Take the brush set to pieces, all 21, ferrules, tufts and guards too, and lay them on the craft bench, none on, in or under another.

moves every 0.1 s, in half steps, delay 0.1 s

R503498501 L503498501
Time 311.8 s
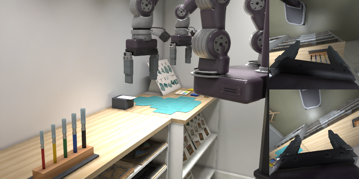C511 R554537593500600500424500435094e607437579 L506539484500600500424500435094e552432502

B503498500
B512493500
B524486500
B536480500
B545475500
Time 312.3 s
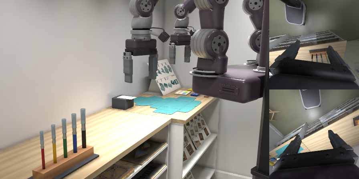C511 R553537602500600501424500435094e605437589 L505539492500600501424501435094e550432513

B551471501
B554469501
B554469500
B551471500
B544475500
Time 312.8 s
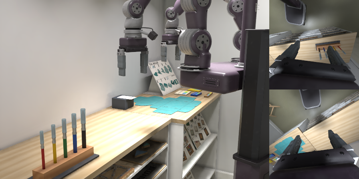C511 R546537635500600500424500435094e599437620 L498539526500600500424500435094e544432544

B535480500
B525486500
B513492501
hold
hold
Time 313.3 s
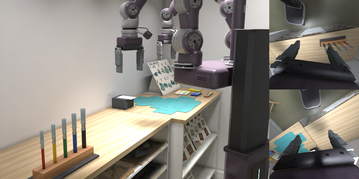C511 R544537648500600500424500435094e597437633 L496539539500600500424500435094e542432556

hold
hold
hold
hold
hold
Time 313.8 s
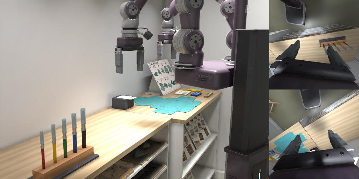C511 R544537647500600500424500435094e597437633 L496539538500600500424500435094e542432556

hold
hold
hold
L501500502
L497502504499500503497
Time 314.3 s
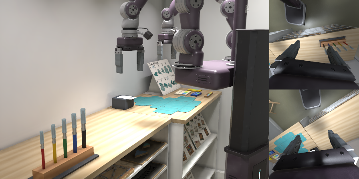C511 R544537647500600500424500435094e597437633 L496539537500600500424500435094e541432556

L493508504
L491512505498498505495
L486518503497494511500
L481522503496492513495
L475526504496490518500
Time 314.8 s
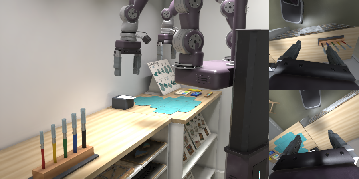C511 R544537647500600500424500435094e597437633 L492543538494600498427494432082e538434556

L471532504496488522495
L465536502495484525500
L463540503494484528495
Re500498500 L464538505497484529500e473524496
Re500496500 L467534506499486528495e495536503
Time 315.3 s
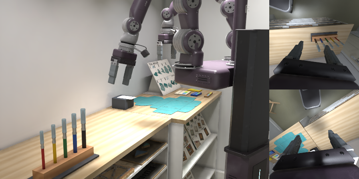C511 R544537647500600500424500435094e597437633 L482554539473596492440476424072e531438554

Re498496501 L473528505499488523500e519548510
Re498496501 L481522503498490519495e531550513
Re497498499 L483518502500490518500e518538509
L482516505502492517495e496526500
L477520507503492519500
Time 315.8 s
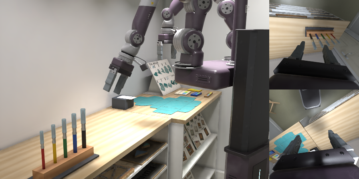C511 R544537647500600500424500435094e596437633 L476560539458590488453466419057e533448556

L471530508505488522495e461526493
Re502504499 L463536508504486529500e440534488
Re502502499 L461538507506486533495e434544489
L459540508509486534500
L461540507509486534500
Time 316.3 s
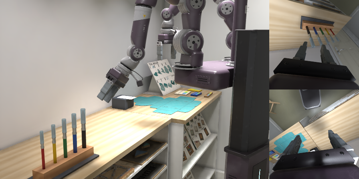C511 R543537647500600500424500435094e596437633 L465570541438578486472462412047e519459553

L465540507510486533500
L467538506510486533500
L471536506513488534500
L477532507513488534500
L481528507515488533500
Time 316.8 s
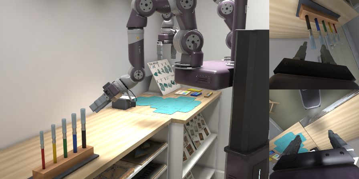C511 R544537647500600500424500435094e596437633 L456581543420558484494467406047e508478553

L484522504515488533500
L488516502516490535500
L492510502516490535500
L498506501517492534500
L500502500517492532500
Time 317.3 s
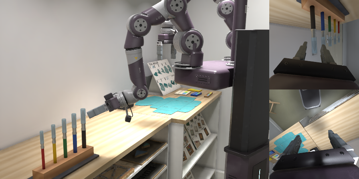C511 R544537647500600500424500435094e596437633 L453585544408535483511482402047e505497553

L502498499516494530500
L502494499514496527500
L503494501511496521500
L503494501509498518500e489526501
L503494501507498514500
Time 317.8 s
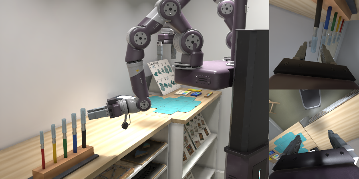C511 R544537647500600500424500435094e596437633 L452585544403516482517497402047e504507553

L502496499505498509500
L503496501503500505500
hold
hold
L502498499
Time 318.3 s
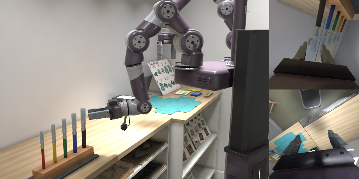C511 R544537647500600500424500435094e597437633 L452585543402512482518500402047e503509553

hold
hold
hold
L505496502
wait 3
L499498498
L494498497499500503500
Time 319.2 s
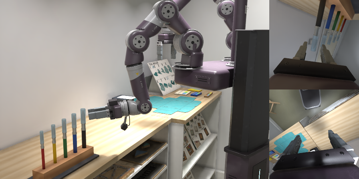C511 R544537647500600500424500435094e597437633 L453584544402512482518500402047e503509553

L487498496498500505500
L482500496499500507500
L482498496498500510500
L484498495497500508500
L487498497498500505500
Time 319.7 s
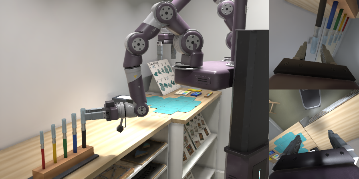C511 R544537647500600500424500435094e597437633 L448585542402506482518500402047e502513552

L491498500500500504500
hold
L502498499
hold
L503498501500500500495
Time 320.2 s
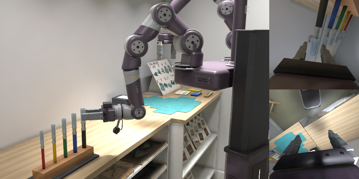C511 R544537647500600500424500435094e597437633 L446585542402503482518500402047e502514552

L503498501
L503498501500500500495
L502498499500500500495
L502498499500500500495
L504498500500500500495
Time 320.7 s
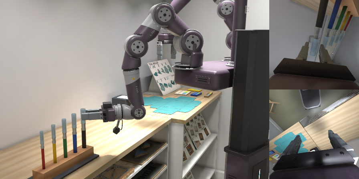C511 R544537647500600500424500435094e597437633 L446585542402503482518500402035e502514552

L504498500500500500495
L503496501500500500495
L503496501500500500495
L503498501500500500495
L502498499500500500495
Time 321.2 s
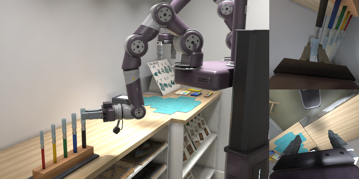C511 R544537647500600500424500435094e597437633 L446585542402504482518500402022e502514552

L502498499500500500495
hold
L503498501501500502495
hold
hold
L502496499500500500500
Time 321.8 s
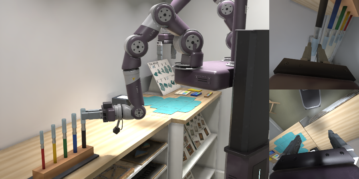C511 R544537647500600500424500435094e597437633 L446585542402504482518500402021e502514552

L502494499
L502492499
L502490499
L503488501
L503488501
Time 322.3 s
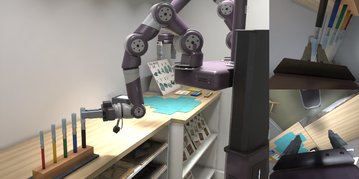C511 R544537647500600500424500435094e597437633 L446583542402504482518500402021e502513552

L502488499
L500488500
L502488499
L502490499
L503492501
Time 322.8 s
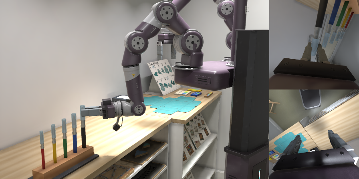C511 R544537647500600500424500435094e597437633 L446581542402504482518500402021e502510552

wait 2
L502498499
hold
R502502499 L502494499
R502508499500500500497 L503490501
R500516500501498502500 L503484501
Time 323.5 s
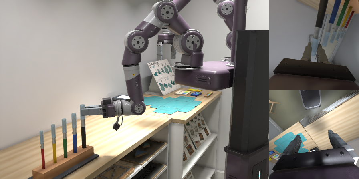C511 R543538647500600500424500435091e596438633 L446580542402504482518500402021e502509552

R499524498502496504489 L503478501499500503500
R499532498501494506500 L502474499
R496540497502492508488 L502472499
R494550497504490512500 L503472501500500500500
R491558496503486514488 L504474503
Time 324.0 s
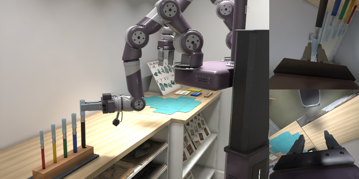C511 R542548646495600502429497430068e591440634 L446574542402504482518500402021e503504552

R491564496505484518500 L506480508503502496500
R487566496507482521489 L508486516505504493500
R487566493507480523500 L509492527508506489500
R486566491509480522497 L511498535511508486500
R486566491509480522500 L514502545514510479500
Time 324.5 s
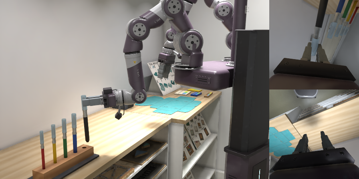C511 R538566645477597505442491419042e581448635 L447572547402513486514504401021e504496555

R487566493510480524500 L516506553516512474500
R486566494510480524500 L519506562514514470500
R486566494512480523500 L522508569513514469500
R485566492513480525500 L527514578515516468500
R485566492513480525500 L529520586515518468500
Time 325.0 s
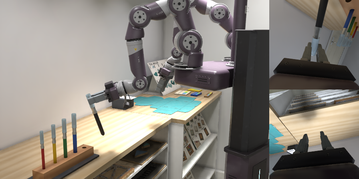C511 R533584643457590509460490409042e567464636 L452574564408539501505515401021e506483564

R486562491512482523500 L531524590510520468500
R489558492514482522500 L532530592508522467500
R490550494514484522500 L532534592507520465500
R491542496514486522500 L532536592505520466500
R494532497512488519500 L533536591502520465500
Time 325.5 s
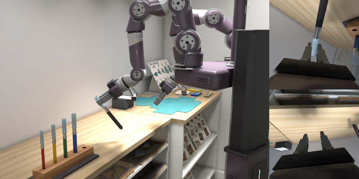C511 R529599641439579511476495403042e558485636 L460583588425564518495522403021e508477576

R498524496510488515500 L535538590502518465500
R498516496509490513500 L536540587499518464500
R499510498506494511500 L538542586496518466500
R502504499504498507500 L535542585494516467500
R500500500503498505500 L535542585492514468500
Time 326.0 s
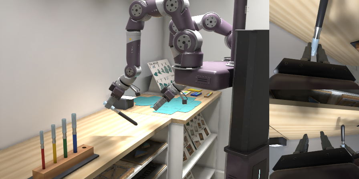C511 R528604641431572511483499401042e556494636 L468594611451584526487522403021e508478590

L535540585490514467500
L535540585488512468500
L534540584485510472500
L534538579484508473500
L531536569484506473500
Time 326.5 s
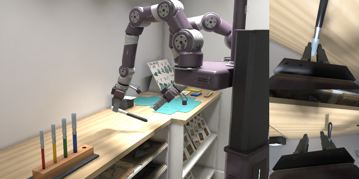C511 R528604641430571511484500401042e556495636 L477606632479596518483514402021e507485606

L527534560482504473500
L524530551480500479500
L523524540483500484500
L518520531486500487500
L515514524490500489500
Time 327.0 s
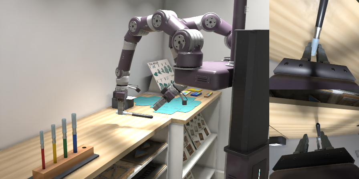C511 R528604641430571511484500401042e556495636 L482614645497600501484501401021e507496618

L511508517494500492500
L508504512
L505502504499500498500
hold
L502496499
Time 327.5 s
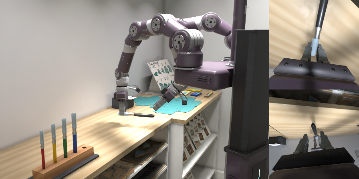C511 R528604641430571511484500401042e556495636 L484615647502600498484498401021e508499620

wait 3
R504498500
hold
hold
R504498498
hold
hold
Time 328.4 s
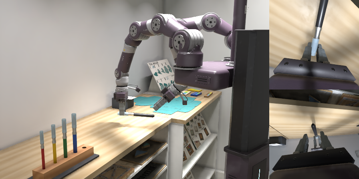C511 R528604640430571511484500401042e556495636 L484615647501600498484498401021e508499620

R496504500
R489512501
R480520501
R474526502
R472530503
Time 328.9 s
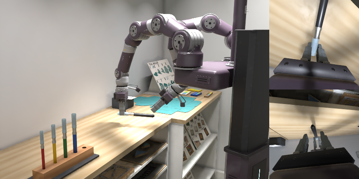C511 R524608641430571511484500401042e555499636 L484615648501600498484498401021e508499620

R472528503
R479520502
R488514502
R496506500
R500500500
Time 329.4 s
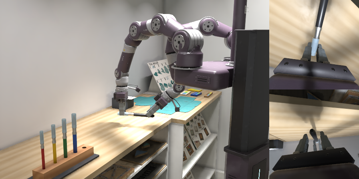C511 R518613642430571511484500401042e554504636 L484615647501600498484498401021e508499620

hold
R502498499500500500460
R502498499500500500460
R503498501500500500470
R503498501
hold
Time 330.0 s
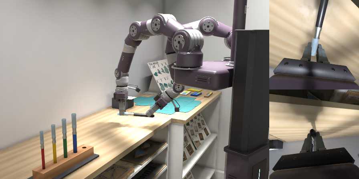C511 R518613642430571511484500401016e554504636 L484615648501600498484498401021e508499620

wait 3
L500498500
L498500501
L496500502
L494498501
L492498502
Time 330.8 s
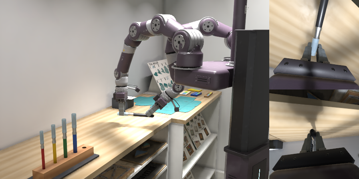C511 R518614642431571511484500401016e554504636 L482615648502600498484499401021e507500620

L494500501
L494498501
L494498501
L494498501
L494498501
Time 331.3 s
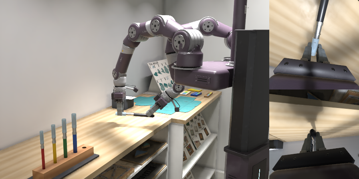C511 R518613642430571511484500401016e554504636 L480616648502600498484498401021e506501619

hold
hold
hold
L498498501
L492496502
L481496503
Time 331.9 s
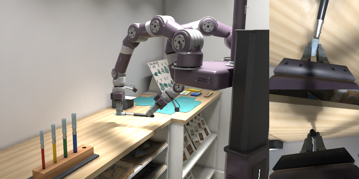C511 R518613642430571511484500401016e554504636 L479615649502600498484498401021e506502619

L472498503
L468498503
L468498503
L469496505
L474498502
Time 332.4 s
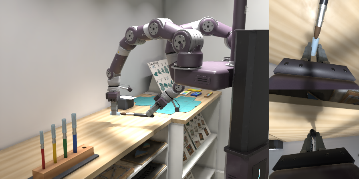C511 R518613642430571511484500401016e554504636 L471615650502600498484498401021e502506617

L482498496
L485498485500502500500
L485496472500504500500
L483496459500506500500
L474498446500510500500
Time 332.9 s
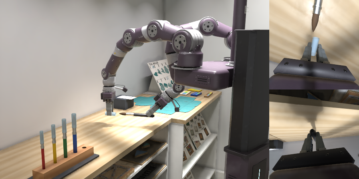C511 R518613642430571511484500401016e554504636 L465615646502600498482499402021e499506614

L469498435500512500500
L463496424500512500500
L461496416499512498500
L460498415499514498500
L460500415497514499500
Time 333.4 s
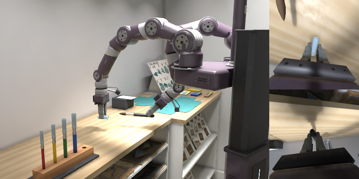C511 R518613642430571511484500401016e554504636 L455615627503600499471500404021e491504602

L459498416498514501500
L459498417500514500500
L461500416500514500500
L463504416499512498500
L466510421497512499500
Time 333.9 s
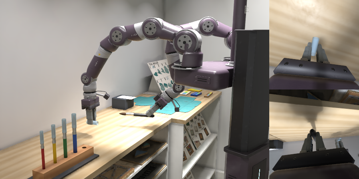C511 R518613642430571511484500401016e554504636 L444616604504600498459500409021e484506588

L469514428498512501500
L474520441498510501500
L481526456500506500500
L489530470500504500500
L493530481
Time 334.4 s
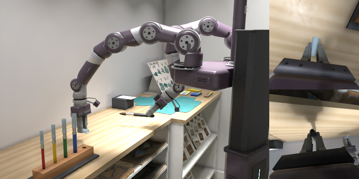C511 R518613642430571511484500401016e554504636 L436622588505600498451501413021e481515579

L498530492499502503500
L501524497
L503518501
L501514502
L503508501
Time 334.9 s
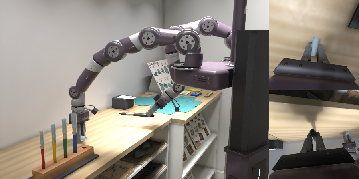C511 R518613642430571511484500401016e554504636 L435629587505600497450500413021e481522578

L504504500
hold
hold
hold
L502498499500500500515
L502498499500500500513
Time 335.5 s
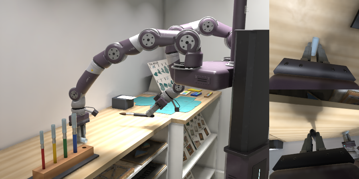C511 R518613642430571511484500401016e554504636 L435630587504600497450500413021e481523578

hold
hold
hold
hold
hold
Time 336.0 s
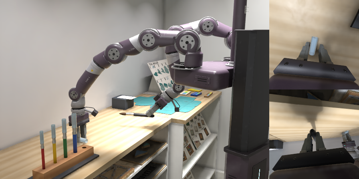C511 R518613642430571511484500401016e554504636 L435630587504600497450500413034e481523578

L504488500
L504478500
L504462498
L506452499
L509442504
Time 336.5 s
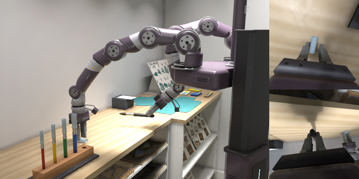C511 R518613642430571511484500401016e554504636 L435625587504600497450500413034e481516578

L513440511500498500500
L520438521500496500500
L529442534500494500500
L541454549500492500500
L548470558500490500500
